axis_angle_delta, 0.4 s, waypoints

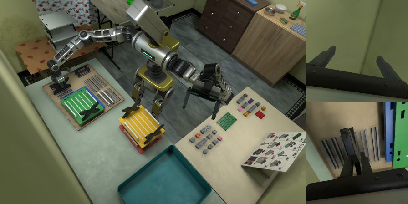R 508 -475 69, 0 0 -100, 9 100 0, 20. L 393 490 652, 93 34 -17, -34 94 0, 110. Base. Camera 875 558 1268, -51 -30 -81, -64 76 12

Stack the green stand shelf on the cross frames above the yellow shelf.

right position: 0.4 0.0 -1.2; rotation: -0.52 -0.85 0.10 0.2
left position: 0.0 0.0 0.0
